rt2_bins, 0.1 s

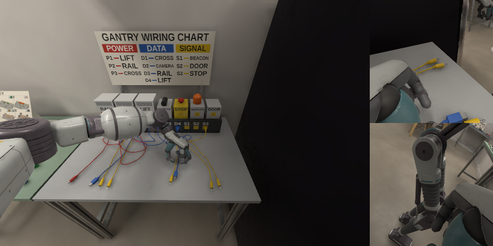R -23 -471 12, -4 0 -100, 2 100 0, 12, tips 24 36 133, 26 81 136, 8 54 93. L 613 38 36, -46 7 -88, 15 99 0, 13, tips 24 -35 133, 26 -82 135, 8 -54 93. Base. Head 0 37. Camera 204 -1 605, 80 0 -60, 0 -100 0

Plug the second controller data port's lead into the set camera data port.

0 128 128 128 128 128 128 230 128 128 128 128 128 128 128 128 128 118 129 126 128 128 127 226 128 128 128 128 128 128 128 128 128 128 128 128 128 128
